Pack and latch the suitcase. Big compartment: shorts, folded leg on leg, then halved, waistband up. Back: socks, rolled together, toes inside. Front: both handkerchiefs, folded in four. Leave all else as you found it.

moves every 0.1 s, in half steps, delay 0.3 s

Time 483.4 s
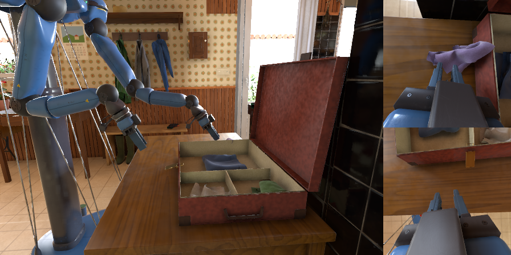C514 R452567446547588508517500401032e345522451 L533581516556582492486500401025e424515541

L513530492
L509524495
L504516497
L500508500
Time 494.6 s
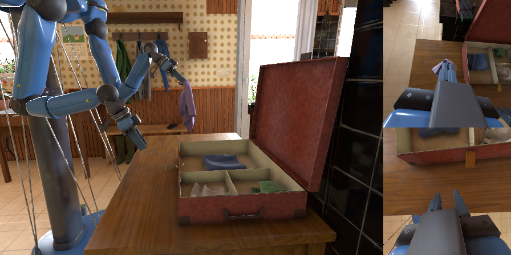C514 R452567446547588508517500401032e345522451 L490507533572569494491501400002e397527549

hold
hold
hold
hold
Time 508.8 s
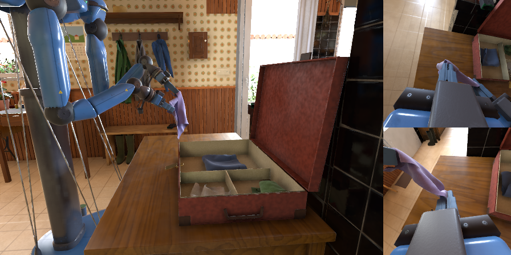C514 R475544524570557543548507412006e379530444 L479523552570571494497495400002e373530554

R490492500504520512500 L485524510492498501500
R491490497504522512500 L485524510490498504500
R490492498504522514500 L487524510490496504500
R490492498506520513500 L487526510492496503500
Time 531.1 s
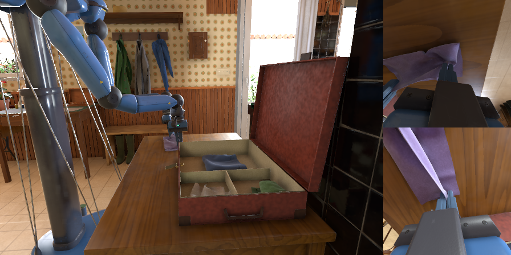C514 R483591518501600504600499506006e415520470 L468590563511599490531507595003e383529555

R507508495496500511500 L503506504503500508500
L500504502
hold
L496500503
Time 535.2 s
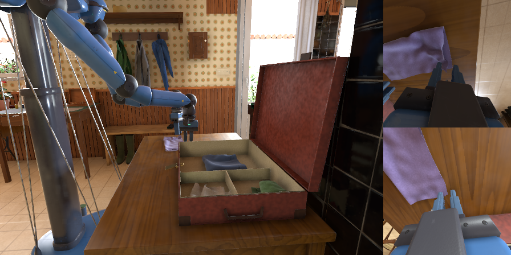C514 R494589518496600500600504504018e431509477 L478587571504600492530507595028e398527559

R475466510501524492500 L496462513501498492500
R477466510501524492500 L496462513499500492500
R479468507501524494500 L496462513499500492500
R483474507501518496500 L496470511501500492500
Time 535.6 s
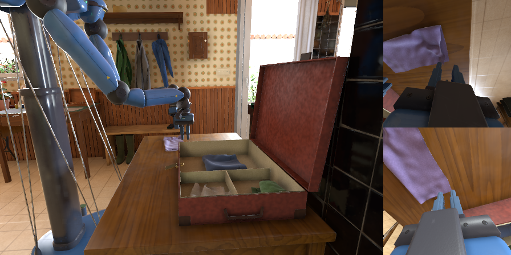C514 R490581520503600501599497489018e422515474 L477579574512599492530504595028e394528559

R488482504499512496500 L497480509
R494492501500506498500 L499492504500500498500
hold
hold
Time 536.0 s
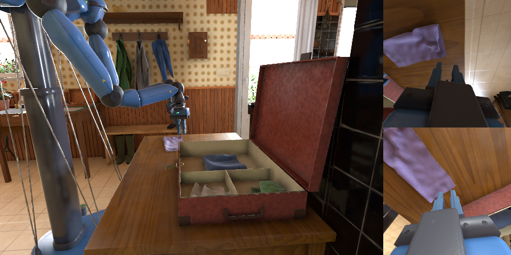C514 R486575521508600501596492473018e417518473 L476571576517598492530502595028e391528559

hold
R497502507500510500526 L498496502
R494504511500518500500 L499494506502500498500
R492506515502526502500 L498494512
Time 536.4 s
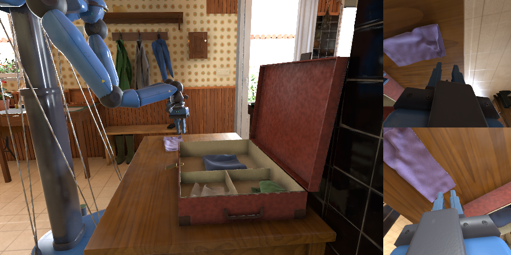C514 R486574521509600501596492472018e416519473 L476571576518598492530502595028e391528559

R491508518502532502500 L497494517502500498500
R489510520502532502500 L498494516501498496500
R489510520502532502500 L498494516
R491508520502534502500 L498492516502500498500
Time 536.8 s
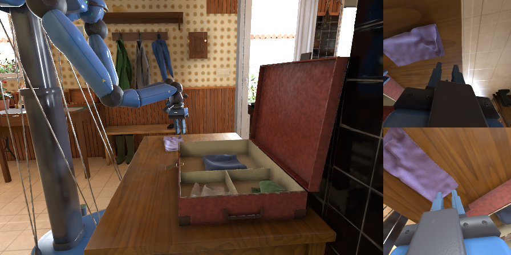C514 R484575523508600501590493457030e416518474 L476570578519598493530501595028e390528559

R491508520502534502500 L498492516501500496500
R491508522502532502500 L497494517501500496500
R491510522502532502500 L497494517
R491510520504534501500 L498492516502500498500
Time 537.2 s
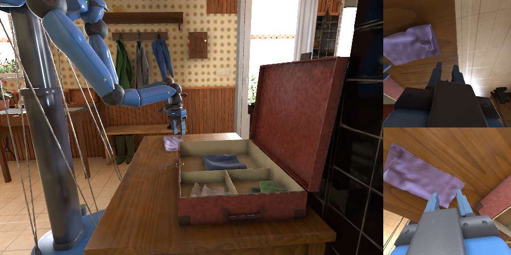C514 R482578528507600500576495435044e416517476 L476568582522597494530499596028e390529559

R489508518504534501500 L498492514501500496500
R489508520502532502500 L496492515501500496500
R489508520502532502500 L497492517
R491510520502534502500 L498494516502500498500
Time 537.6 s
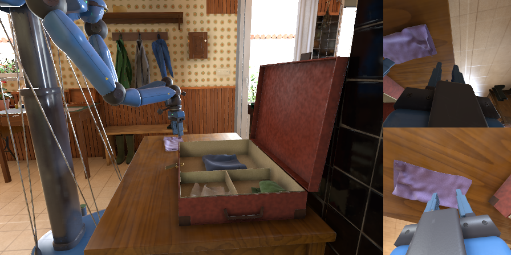C514 R480580532506600500557497418044e417516479 L475567586524597495530498596028e389529559

R489512520502534502500 L498494516501500496500
R489516520502530502500 L497492519503500495500
R489522520502526502500 L495490521503500495500
R491540518501520504500 L496490525505500493500
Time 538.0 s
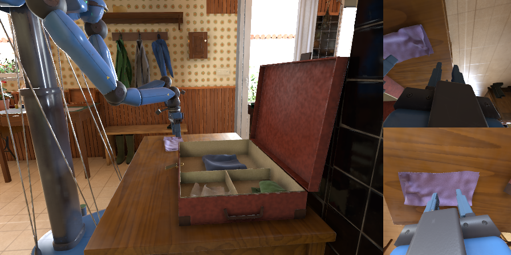C514 R477582536505600500534499406044e417515481 L474566589526596496530496595028e389529560

R492554515501512504500 L496490529507498491500
R494546513501506504500 L496490525507498493500
R495532509500504502500 L497492519505500495500
R497514505
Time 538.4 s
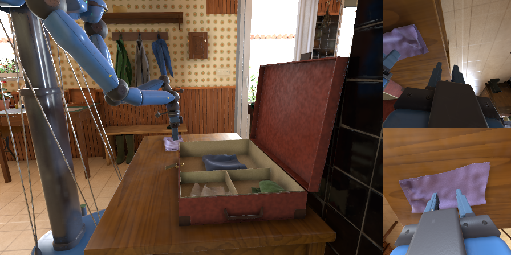C514 R475590540502600500517500401044e418513485 L474564594531595499529492595028e387529560

R498504500
hold
L500500500
hold
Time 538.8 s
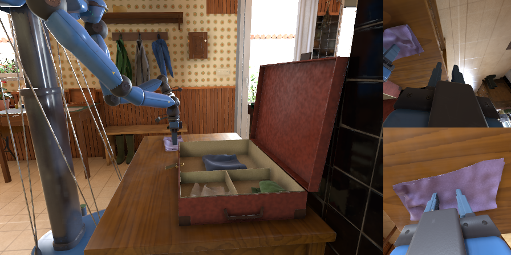C514 R474596542501600500515500401044e421509488 L473562598534594502529488595028e386529560

R500504500
R500508500
R500512500
hold
R500510498500500502500
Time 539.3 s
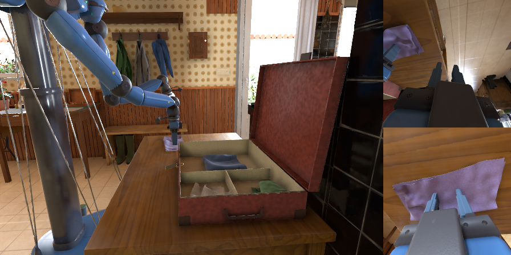C514 R474596542501600501515500401044e421509488 L473562598534594502529488595028e386529560

hold
hold
hold
hold
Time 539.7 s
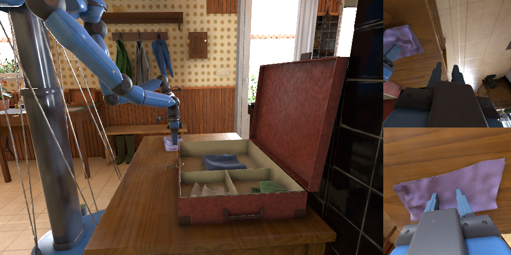C514 R474596542500600500515500401044e422508489 L473562597534594502529488595028e386529560

hold
hold
R498510498500500500490
R498512498500500500490
R498510498500500500490
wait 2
R498512498500500500490
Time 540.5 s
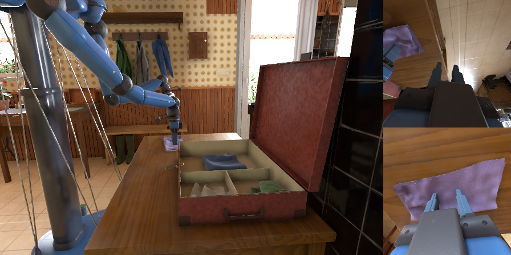C514 R474596542500600500514500401044e422508489 L473562597534594502529488595028e386529560

R498512498500500500490
R497510496500500500490
R497510496500500500490
R497510496500500500490
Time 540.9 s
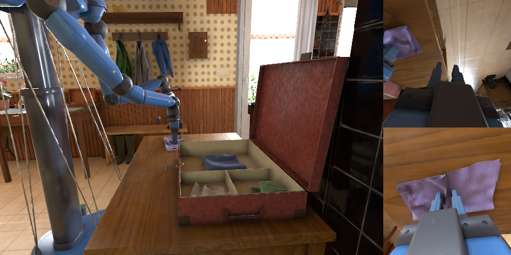C514 R474596542501600501514500401025e422508489 L473562598534594502529488595028e386529560

R497512496
R497512496500500502492
R497512496500500502492
R498510498500500500495
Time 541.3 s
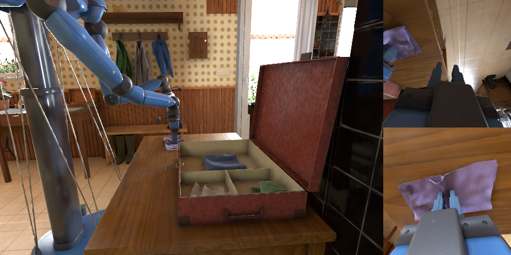C514 R474596542501600501514501401016e422508489 L473562598534594502529488595028e386529560

R498512498498500500495
R497512496498500500495
hold
R497510496
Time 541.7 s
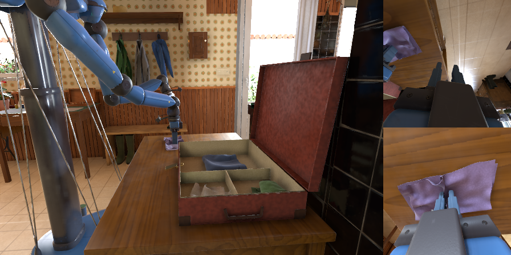C514 R474596542501600501514501401011e422508489 L473562597534594502529488595028e386529560

hold
hold
hold
R497512496
hold
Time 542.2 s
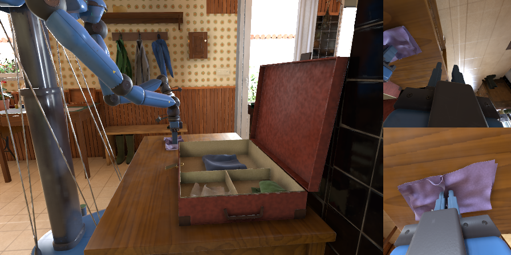C514 R474596542501600500514500401010e422508489 L473562598534594502529488595028e386529560

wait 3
R497502496
R495492497
R498478498
R498466498
R498462498502498498500
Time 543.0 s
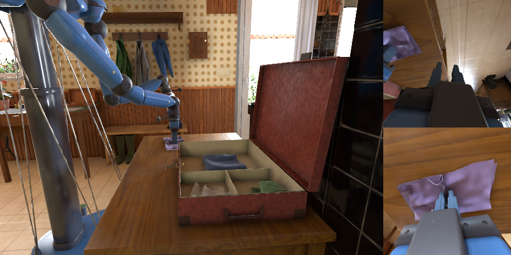C514 R474595542501600500514500401010e422508489 L473562598534594502529488595028e386529560

R497462496
R498464498
R500464498
R500464500500500498500
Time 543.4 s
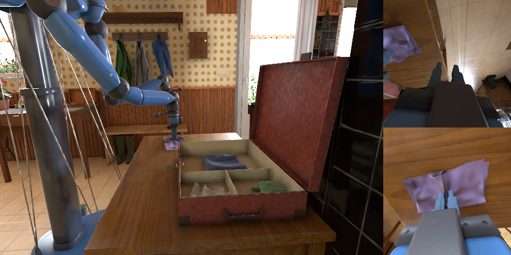C514 R474588542502600501515501401010e419512486 L473562598534594502529488595028e386529560

R502464500499500496500
R502464498499502494500
R502464498501502494500
R502464500501500496500
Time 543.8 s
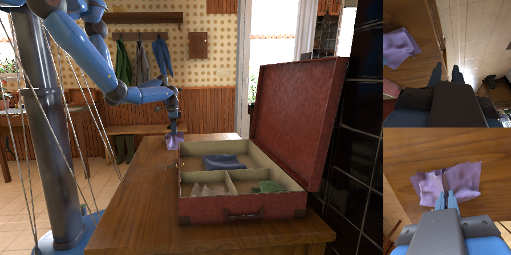C514 R474580542503600501515501401010e417514484 L473562598534594502529488595028e386529560

R502464500499500496500
R504466497499502494500
R503468493501502492500
R504466489501502492500
